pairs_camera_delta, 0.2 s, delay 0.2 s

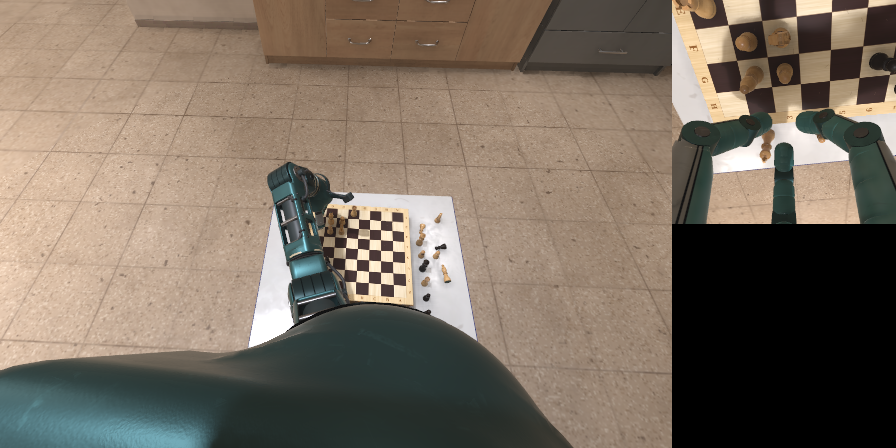R -58 -18 885, 0 51 86, -65 65 -39, 25, tips 0 -21 152, 18 11 153, -18 10 153. Camera 1264, 0 -52 -86

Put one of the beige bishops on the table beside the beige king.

position x=+44 y=-33 z=-2 rotation rx=+0.1 ry=+0.4 rz=+1.1 grip=-1 thumb thumb_x=+0 thumb_y=+0 thumb_z=+0 index index_x=+0 index_y=+0 index_z=+0 middle middle_x=+0 middle_y=+0 middle_z=+0
